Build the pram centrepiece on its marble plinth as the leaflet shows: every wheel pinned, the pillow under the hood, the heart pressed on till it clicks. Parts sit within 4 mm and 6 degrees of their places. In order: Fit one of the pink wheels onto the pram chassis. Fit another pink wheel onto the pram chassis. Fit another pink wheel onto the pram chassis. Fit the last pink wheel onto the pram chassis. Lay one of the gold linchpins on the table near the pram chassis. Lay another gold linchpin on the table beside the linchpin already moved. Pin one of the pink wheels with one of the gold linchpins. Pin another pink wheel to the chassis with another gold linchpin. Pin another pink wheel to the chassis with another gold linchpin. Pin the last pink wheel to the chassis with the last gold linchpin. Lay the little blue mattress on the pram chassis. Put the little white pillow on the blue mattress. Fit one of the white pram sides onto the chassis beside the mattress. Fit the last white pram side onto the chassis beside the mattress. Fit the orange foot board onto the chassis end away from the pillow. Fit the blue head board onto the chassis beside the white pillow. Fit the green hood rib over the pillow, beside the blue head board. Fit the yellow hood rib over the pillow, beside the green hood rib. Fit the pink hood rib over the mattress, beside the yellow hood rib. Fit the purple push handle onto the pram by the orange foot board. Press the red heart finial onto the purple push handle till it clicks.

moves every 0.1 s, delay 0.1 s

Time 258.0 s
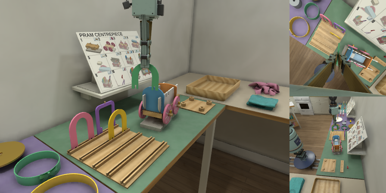C521 R501531441498600500523501597005e583375396

R520495530500514498500
R516510537500511498500
R512520540501508498500
R508523537501505499500
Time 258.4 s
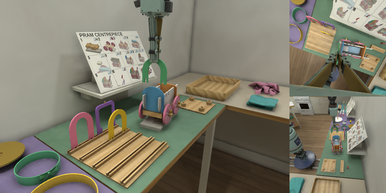C521 R510531454500600499542501591005e589373402

R506521530502503500500
R504520521502502501500
R502519513502502500500
R501516506502501500500
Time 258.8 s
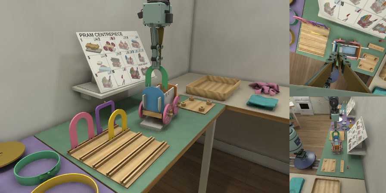C521 R512539465500600499546501589005e585379412

R501512502
R500507500
R500502500
hold
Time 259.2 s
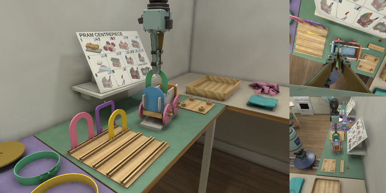C521 R513544467500600501547499588005e583381414

hold
hold
hold
R499501500
R498503500
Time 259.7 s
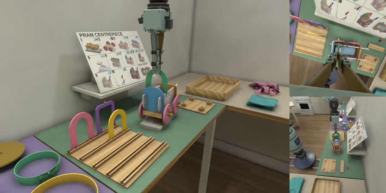C521 R513544467500600501547499588005e584381413

R498504500
R499505500501500500500
R500505500
R500506500
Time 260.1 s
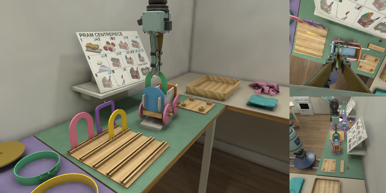C521 R512546467500600501547499588005e582382414

R500505500
R500505500
R500505500
R500506500
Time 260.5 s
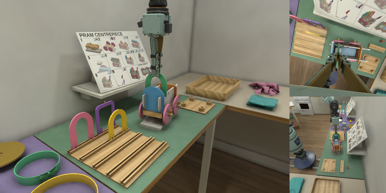C521 R512548467500600501547499588005e581383414

R500506500
R500505500
R500505500
R500506500
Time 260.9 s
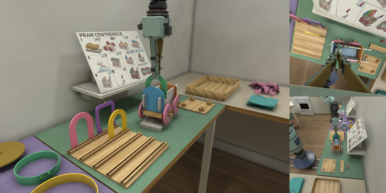C521 R512550467500600501547499588005e580384415

R500506500
R500505500
R500505500
R500505500
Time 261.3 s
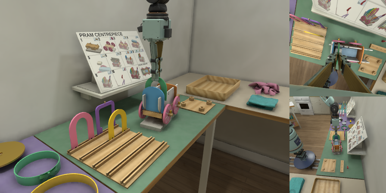C521 R512553467500600501547499588005e579385416

R501505500
R501505500
R500506500
R499506500
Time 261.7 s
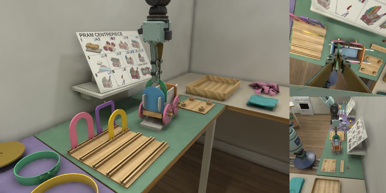C521 R512555467500600501547499588005e579386417

hold
hold
R500500500
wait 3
R500500500500500500514
R500500500500500500509
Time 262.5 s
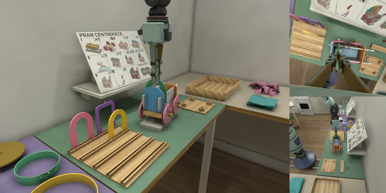C521 R512556467500600501547499588005e578386417

hold
hold
hold
hold
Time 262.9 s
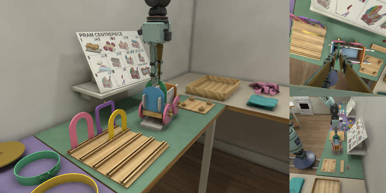C521 R512556467500600501547499588015e578386417

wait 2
R500495500
R500489500
R500482500500499500500
R498481499500498500500
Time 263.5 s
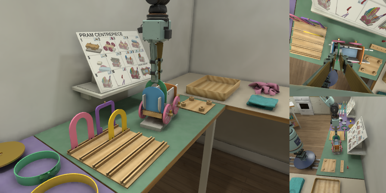C521 R512553467500600502547499588015e579385416

R494486496499495499500
R488495493499491499500
R481502488500486499500
R477505484500481500517
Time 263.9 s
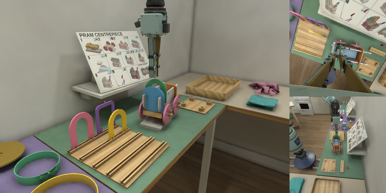C521 R509548465501600501538499593015e580384414

R474508481500476500500
R473512480500473500500
R473515479499473501500
R474516479499473501500
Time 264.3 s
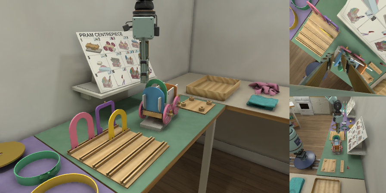C521 R498552457501600501503499600032e572387411

R475515480499473501500
R474515478499473501500
R474516480500473501500
R474515480500473502500
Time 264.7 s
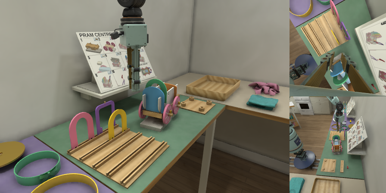C521 R486558448501600500463500593032e563393408

R475516479499473502500
R476514481499474501500
R479513483499478501500
R482511486499482501500
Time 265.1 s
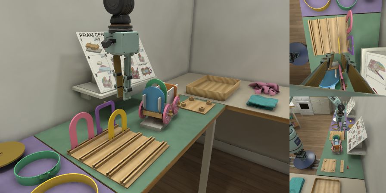C521 R476565440501600500430501572032e555400404

R487512490500487502500
R491515493500491501500
R495514496500495501500
R498512499
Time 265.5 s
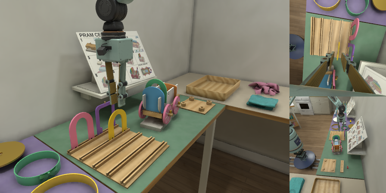C521 R471571436501600500419501558032e549404403

hold
hold
R500499500
hold
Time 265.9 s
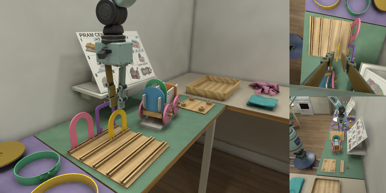C521 R471573436500600500418500558032e548406403

R500501500
hold
hold
R500504500
R499508500
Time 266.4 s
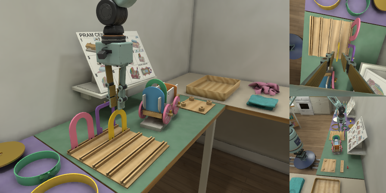C521 R471573436500600500418500558032e548406403

R499514499500499500500
R499516499
R500514500
R500511500
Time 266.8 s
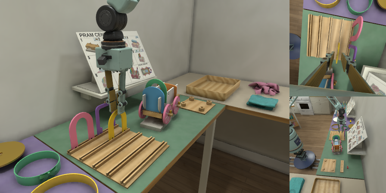C521 R470579436500600500418500557032e546409404

hold
hold
hold
R500500500500500500468
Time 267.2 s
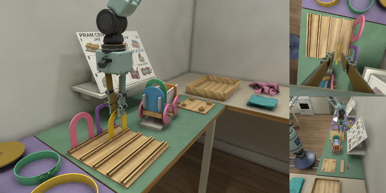C521 R470581436500600500418500557032e545410404

hold
hold
hold
hold
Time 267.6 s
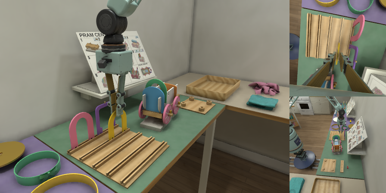C521 R470581436500600500418500557009e545410404

hold
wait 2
R500494500
R501487500
R503481499
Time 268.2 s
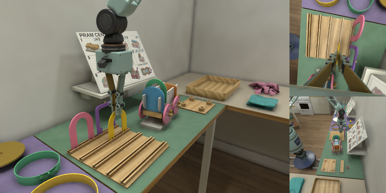C521 R470580436500600500418500557005e545410404

R506481498499501499500
R515483494499503498500
R527483489499505497500
R539479486499508497500
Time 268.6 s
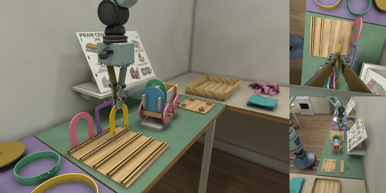C521 R473572435501600500419501559005e549404402

R546472488499512496500
R544467498499516496500
R537465510499519497500
R533462520499524497500
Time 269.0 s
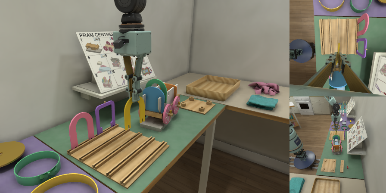C521 R491562430502600500430502571005e562390399

R533458526500527498500
R533456529501528500500
R533456529502528500500
R533457529502528501500
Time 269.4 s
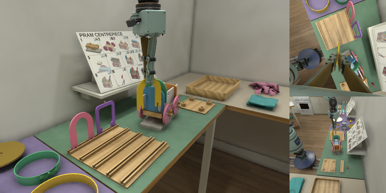C521 R505545440501600499461502592005e579379400

R532457529502528501500
R532457528502528501500
R530460527502527501500
R525467525502524500500
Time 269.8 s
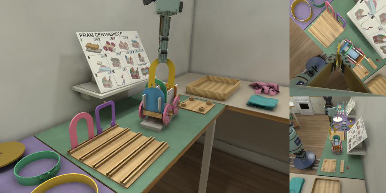C521 R519526451497600501501499600005e598368399

R518477524501521500500
R507491522501517499500
R498505522500513498500
R487522522499510497500
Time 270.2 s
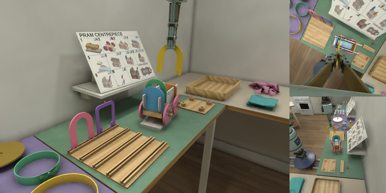C521 R527516461495600503532499595005e607364399

R479532522499508498500
R477535520500506498500
R481531515500505499500
R486526511
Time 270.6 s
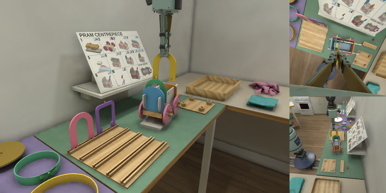C521 R520528470501600500544500590005e594374410

R491522507501502501500
R496517504
R499512502
R500507500
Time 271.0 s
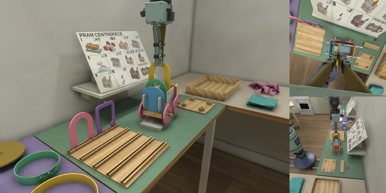C521 R516537473502600500547499588005e587380415

hold
hold
hold
hold
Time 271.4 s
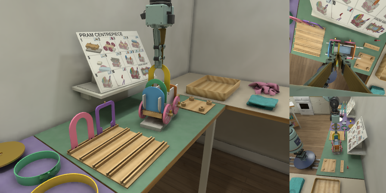C521 R516539473501600501547499588005e586380415

hold
R500501501
R499502502
R499504501
R500505500
R500505500500500501500
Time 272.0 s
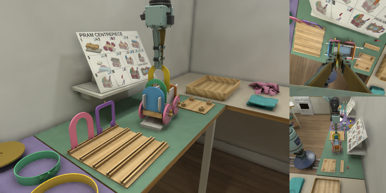C521 R515540473501600500547499588005e586381416

R500505500
R500505500
R500505500
R500505500
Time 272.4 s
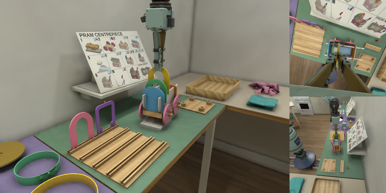C521 R515543473500600500547500588005e585382417

R500505500
R500505500
R500505500
R500505500
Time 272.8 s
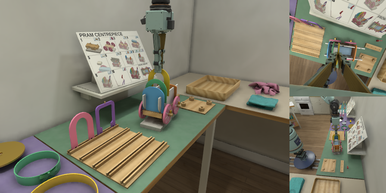C521 R515545473500600500547500588005e584382417

R500505500
R500505500
R500505500
R500506500
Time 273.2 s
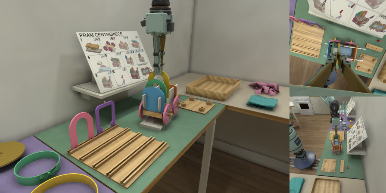C521 R515547473500600500547500588005e584383418

R501506500
R500505500
R500505500
R500505500
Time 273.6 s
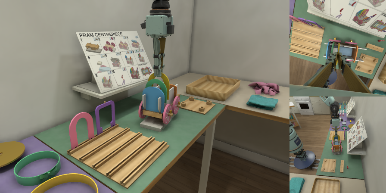C521 R515549474500600500547500588005e583384419

R500505500
hold
hold
hold
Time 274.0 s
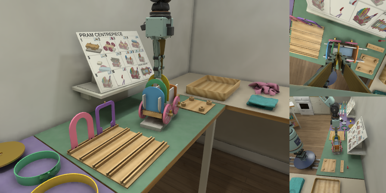C521 R515551474500600500547500588005e582385419

R500500500500500500514
R500501500500500500509
hold
hold
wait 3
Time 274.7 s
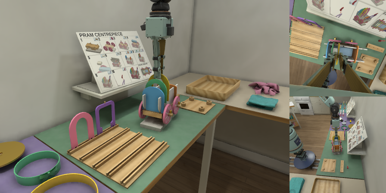C521 R515551473500600500547499588015e582385419

hold
hold
hold
R500493500
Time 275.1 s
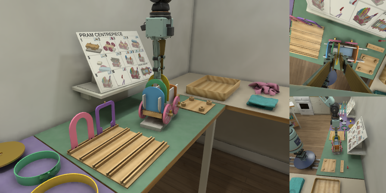C521 R515551473500600500547499588015e582385420

R500486500
R499480499
R497481498500498500500
R492488494500495499500
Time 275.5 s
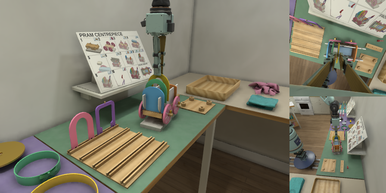C521 R515546473500600501547499588015e584383418

R485496489500492499517
R472503481500486500500
R462505473499480500500
R454507467500475500500
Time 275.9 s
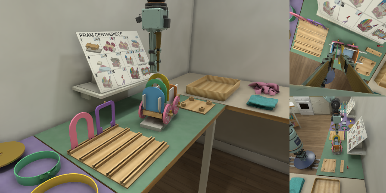C521 R509543469500600501535499594030e581383414

R450509464500473500500
R448510463500472501500
R448512463499472501500
R448514463499472502500
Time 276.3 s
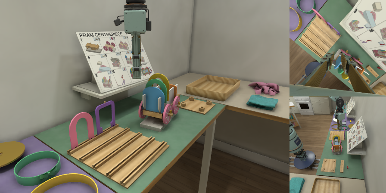C521 R488546454502600501497499600032e568389408

R448515462499473502500
R449517462499473502500
R448519463499472502500
R449521464499473502500
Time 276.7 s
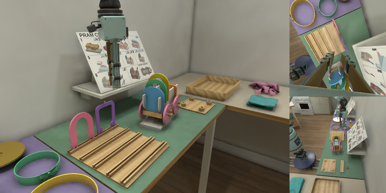C521 R466552439502600501458500591032e553400401

R452520466499474502500
R458518470499477503500
R465516476499481503500
R475515483499487503500
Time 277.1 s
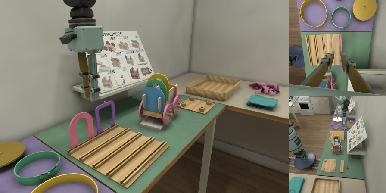C521 R446561425502600500427502568032e539413394

R483517488499492502500
R492516494500496502500
R497513498
hold
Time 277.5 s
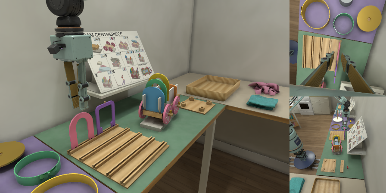C521 R438567419502600500418501557032e533420391

R500502501
R500500501499500501500
hold
R500500500
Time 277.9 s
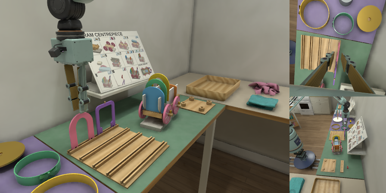C521 R438569419500600500418500557032e533420392

hold
hold
hold
R500502500
R499505500
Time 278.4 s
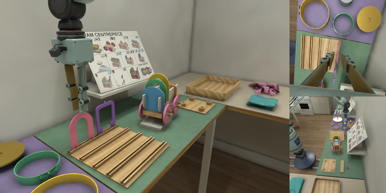C521 R438569419500600500418500557032e533420392

R499509500
R499512500
R500514500
R500514500
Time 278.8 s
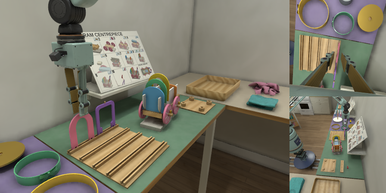C521 R438572419500600500418500557032e532422392

R500510500
R500506500
hold
R500501500
